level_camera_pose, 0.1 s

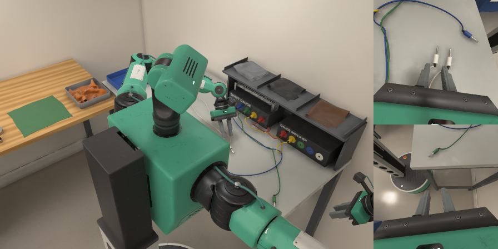R 493 907 639, -45 80 39, 67 1 74, 26. L 186 995 1127, 20 80 -56, -94 -1 -35, 26. Base. Camera 1891, 0 64 77, 100 0 0
R623727410455580539567501574026 L546749532520580444406499465026 B500500500

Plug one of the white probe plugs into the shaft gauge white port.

L547750531
